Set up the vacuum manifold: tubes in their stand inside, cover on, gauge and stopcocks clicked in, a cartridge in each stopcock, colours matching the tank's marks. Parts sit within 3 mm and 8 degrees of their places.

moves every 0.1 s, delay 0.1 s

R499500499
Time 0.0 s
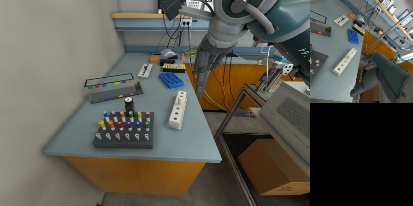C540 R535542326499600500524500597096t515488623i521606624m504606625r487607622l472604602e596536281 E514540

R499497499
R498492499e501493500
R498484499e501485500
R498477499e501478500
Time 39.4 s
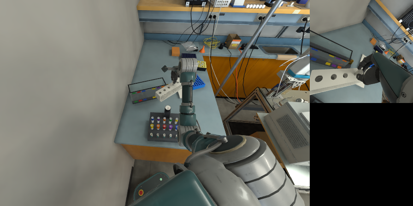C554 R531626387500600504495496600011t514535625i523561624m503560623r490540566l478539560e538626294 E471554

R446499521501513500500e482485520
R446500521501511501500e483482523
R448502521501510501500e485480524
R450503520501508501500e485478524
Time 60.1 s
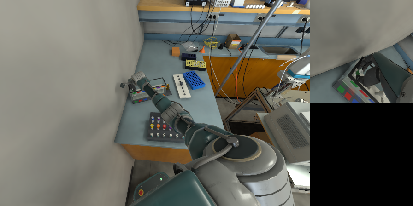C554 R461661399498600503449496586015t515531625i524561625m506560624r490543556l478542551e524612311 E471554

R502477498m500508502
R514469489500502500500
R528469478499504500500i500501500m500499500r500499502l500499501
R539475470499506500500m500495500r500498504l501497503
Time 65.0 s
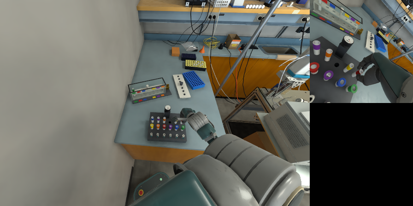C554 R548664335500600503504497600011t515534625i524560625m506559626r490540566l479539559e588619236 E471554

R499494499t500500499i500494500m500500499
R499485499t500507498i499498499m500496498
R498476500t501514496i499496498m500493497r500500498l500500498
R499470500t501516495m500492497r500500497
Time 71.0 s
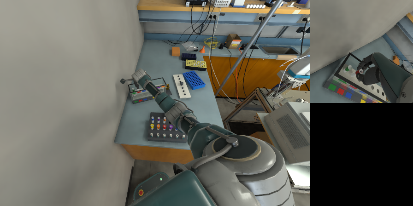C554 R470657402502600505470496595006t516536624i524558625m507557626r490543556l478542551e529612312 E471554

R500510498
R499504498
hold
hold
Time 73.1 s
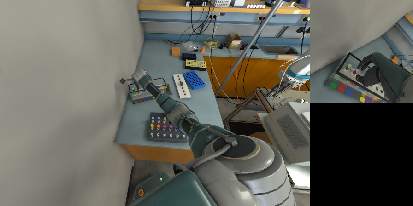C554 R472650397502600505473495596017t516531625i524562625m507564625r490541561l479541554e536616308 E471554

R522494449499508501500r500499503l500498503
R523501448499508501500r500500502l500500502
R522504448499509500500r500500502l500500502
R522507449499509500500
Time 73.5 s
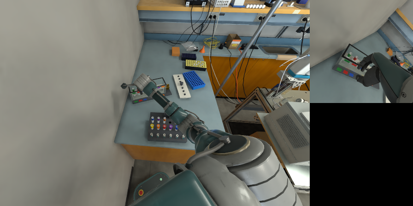C554 R481648377500600505483495598017t515531625i524562625m507563625r490540565l479539558e547624296 E471554

R522508449499509501500l500500502
R522510448499509501500e525512465
R522510448499509500500
R522510449499508500500
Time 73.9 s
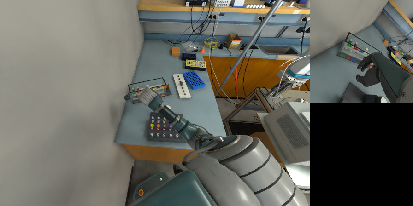C554 R489651359500600504495496600017t515531625i524562625m507563625r490540566l478539559e555629286 E471554

R520510454499506500500
R516508462499504500500
R510505474
R506503484
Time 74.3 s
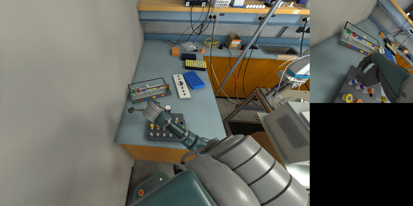C554 R496655341500600504503496600017t515531625i524562625m507563625r490540566l478539560e563632272 E471554

R503502491
hold
hold
R500500498
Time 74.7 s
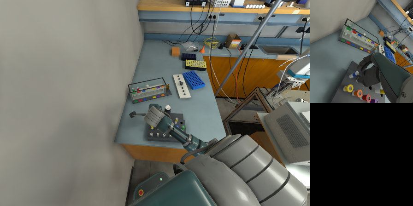C554 R498656337500600503504497600017t515531625i524562625m507563625r490540566l478539560e566632268 E471554

R500500498500501500500
hold
hold
R500510499t500496500i499505500m500504500
R500519500500501499500e504499497
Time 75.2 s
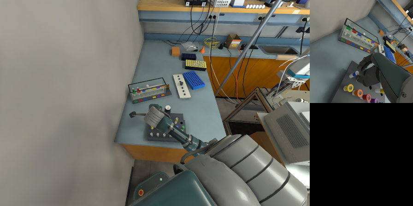C554 R498656337500600503505497600017t515531625i524562625m507563625r490540566l478539560e565632268 E471554

R500520499t500496500
R500512499
R500506499
hold
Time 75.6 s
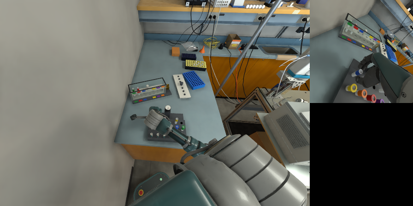C554 R499663337501600503506497600026t515526625i523567625m507567625r490540566l478539560e566632266 E471554

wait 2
R499499498
Rt500505500i500498500m500497500
Rt500507500i500496500m500495500
Rt500507500m500495500
Rt500506500i500496500m500495500
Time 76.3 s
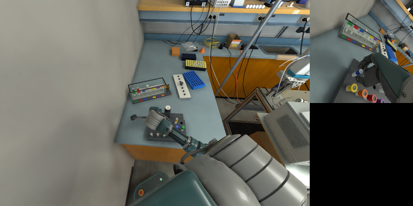C554 R499663337501600503506497600020t515530625i523565625m507564625r490540566l478539560e566632266 E471554

Rt500505500i500496500m500495500
Rt500505500i500496500m500495500
R500498499t500501500i500495500m499494500
R500490499t501506498i500499499m499498498
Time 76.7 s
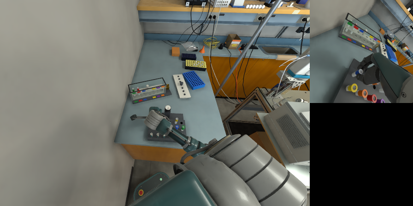C554 R499663337501600503506497600010t515535625i523561625m507559626r490540566l478539560e566632266 E471554

R500480499t501513495i499496498m499496497r500500498l501501498
R499473501t502520492i499494497m500494496r500500497
R498470504500499500500t501517494i499492498l501500497
R494468517500497500500t500512496i499493498r500500497l501500497
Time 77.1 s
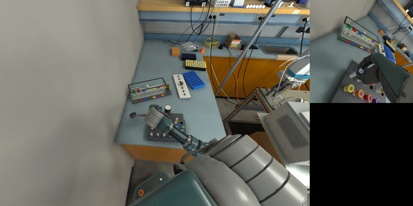C554 R499657338501600503506496600006t516538624i524561625m506558625r490540564l479539558e565632268 E471554

R490467532500495500500t500509497i499494498m500494498r500500497
R486471543500493500500r500500497l500500498e484490544
R485476548500492500500r500500497l500500498
R485479550501492500500t500511496l500500498
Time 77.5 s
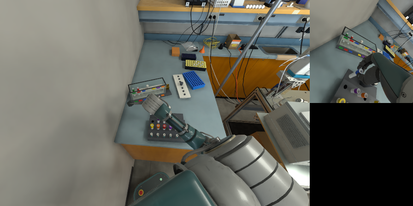C554 R495643352500600503498497600007t515537624i524560625m507558625r490540560l479539555e558628286 E471554

R484481550501492500500t500513495i498494498m499494497r500501497l500501498
R484484550501491500500t500515495i498493498m499493497l500501498
R483486551500491500500t500515494i498492497m499492496
R483489552501491500500r499501499l500501499
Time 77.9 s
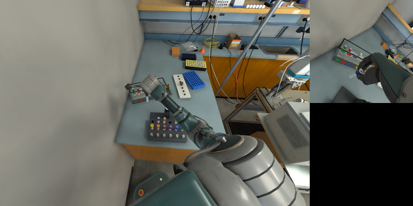C554 R488636373500600503486497599006t515538624i523561625m506558625r490541557l479540552e550621301 E471554

R483491552501491500500
R483495552501492500500
R483497551501493501500m500493497r500502499l500501499
R486501543501495501500
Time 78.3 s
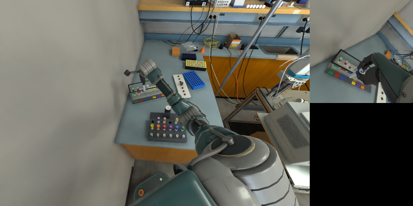C554 R483633392500600502475498597006t515538624i523560625m506557625r490542557l478541551e542614310 E471554

R489504532501497500500
R493505519
R496504510501499500500
R498502503t500512496i499493498m500494497
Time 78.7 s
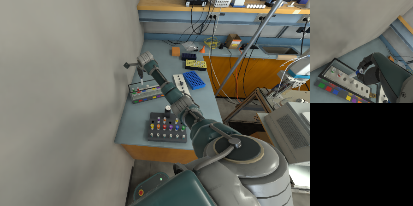C554 R478634407500600502471498596006t515538624i523560625m506558625r490543556l478542551e534606317 E471554

R499501500501500500500t499509497i499495499m500495498
hold
R499500498t499510497
Ri499494498
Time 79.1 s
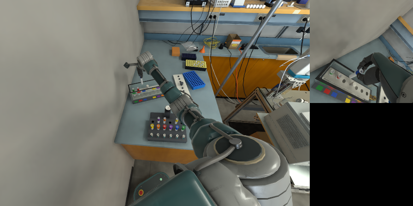C554 R478634408499600503470497595007t515537624i523560625m506558625r490543556l478542551e533606318 E471554

hold
R500500497
R502506493501500501500
R503512488
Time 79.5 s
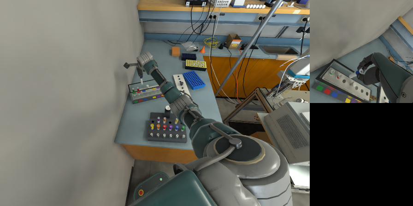C554 R478635408499600503470497595007t514537624i523560625m506558625r490543556l478542551e534607317 E471554

R503518488501500501500
R501519493502500502500
R500521497
R500520498
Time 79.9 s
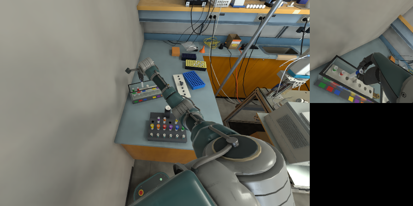C554 R479641405498600505470495595007t514537624i523560625m506558625r490543556l478542551e536611314 E471554

R499518498
R500515498
R500511498
R500507498
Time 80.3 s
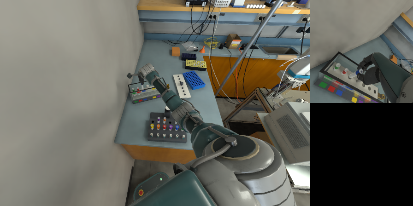C554 R479650405497600505470494595007t514537624i523560625m506558625r490543556l478542551e536613311 E471554

R499503498
hold
hold
hold
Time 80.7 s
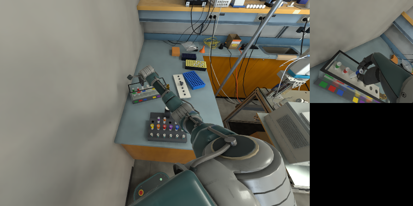C554 R479651405497600505470494595007t514537624i523560625m506558625r490543556l478542551e536613311 E471554

R500507499
R500515499
R500521498
R499520498
R499516498
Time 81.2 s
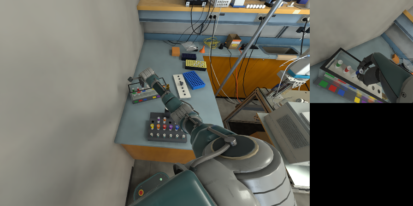C554 R479658405497600505470494595007t514537624i523560625m506558625r490543556l478542551e535614310 E471554

R499509498
R500503498
hold
Ri499494498
